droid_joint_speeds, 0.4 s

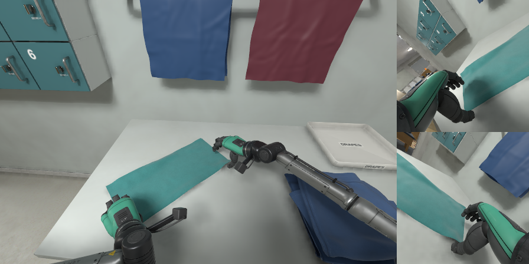R joints 54 31 -61 78 66 -28 -12, 625 -33 37, 26 26 -93, 66 65 37, 70, tips 15 4 124, 21 89 126, 4 89 125, -12 90 122, -28 92 108. L joints 26 52 -67 135 -18 -115 104, 360 233 38, 26 26 -93, -66 -65 -37, 70, tips 15 -4 124, 21 -89 126, 4 -90 125, -12 -90 122, -27 -90 109. Torso joints 264. Base. Head 6 31. Camera 135 9 531, 79 8 -61, 10 -100 -1

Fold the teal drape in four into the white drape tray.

[0.06, -0.01, 0.01, 0.06, -0.19, -0.20, 0.25, 0.27, -0.001, 0.003, 0.001, 0.000, 0.000, 0.000, 0.000, 0.000, 0.000, 0.000, 0.000, 0.000, 0.000, 0.000, 0.000, 0.01, 0.14, 0.15, 0.11, 0.27, 0.15, -0.06, 0.27, 0.000, 0.000, 0.000, 0.000, 0.000, 0.000, 0.000, 0.000, 0.000, 0.000, 0.000, 0.000, 0.000, 0.000, 0.000, 0.000, 0.000, 0.000, 0.000, 0.00, 0.00]
